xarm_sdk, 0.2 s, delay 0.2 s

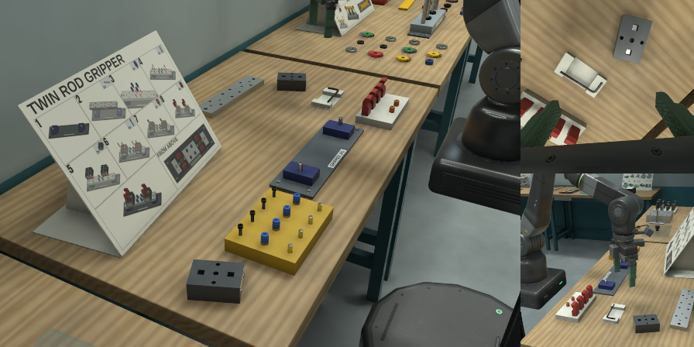R 565 -165 194, -1 0 -100, 67 -74 0, 110. Base. Camera 53 1173 616, 39 -75 -53, -88 -47 1
arm.set_servo_cartesian([565.4, -164.9, 194.3, -179.8, 0.2, 41.9])
arm.set_gripper_position(850)
base.move(0.0, 0.0, 0.0)

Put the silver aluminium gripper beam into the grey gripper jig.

arm.set_servo_cartesian([643.9, -103.5, 143.0, -180.0, 0.2, 61.3])
base.move(0.1, -0.2, 0.0)
